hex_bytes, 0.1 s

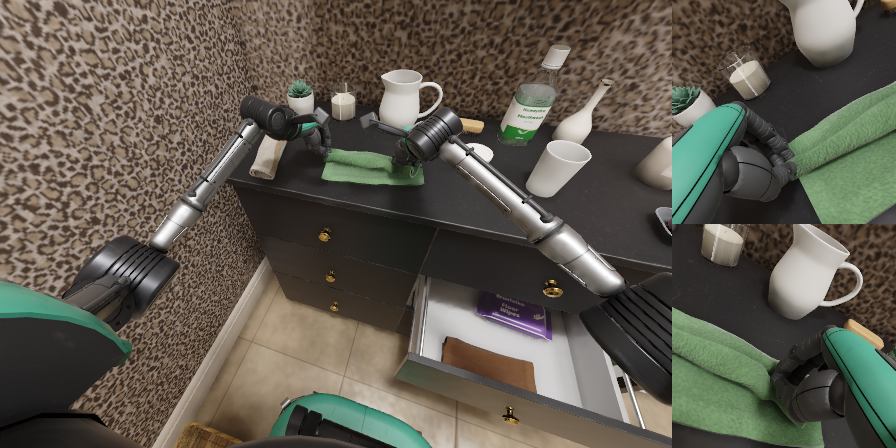R 128 384 499, -14 96 23, 29 -18 94, 0, tips 17 52 119, 22 56 125, 4 57 125, -12 52 122, -27 54 109. L -45 384 556, 25 96 12, -32 20 -93, 0, tips 16 -44 123, 18 -59 126, 4 -56 126, -13 -49 122, -28 -52 109. Base. Head 18 42. Camera 1265, -4 77 64, 100 5 0

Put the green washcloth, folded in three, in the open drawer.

7FE80781281A80780BFF98008008008008008008008008008008008008008008007FB7F980F7E58047FFFF7800800800800800800800800800800800800800800800800800800800800
